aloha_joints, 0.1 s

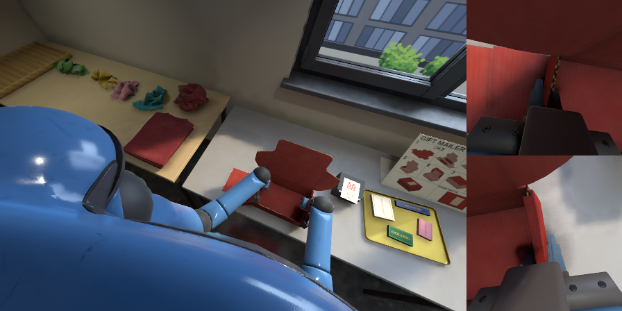R joints -5 -3 91 -1 -71 4, 470 -187 785, 28 0 -96, 1 -100 1, 13. L joints -24 5 80 -6 -73 25, 484 63 778, 24 0 -97, 0 -100 0, 7. Torso joints 750. Base. Camera 87 30 1662, 48 23 -84, 43 -90 0
[-0.412, 0.095, 1.391, -0.106, -1.268, 0.435, 0.07, -0.085, -0.058, 1.582, -0.026, -1.244, 0.077, 0.14, 0.750, 0.000, 0.000, 0.000]

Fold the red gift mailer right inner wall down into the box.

[-0.417, 0.098, 1.359, -0.123, -1.241, 0.454, 0.29, -0.084, -0.047, 1.546, -0.024, -1.221, 0.073, 0.00, 0.748, 0.000, 0.000, 0.000]
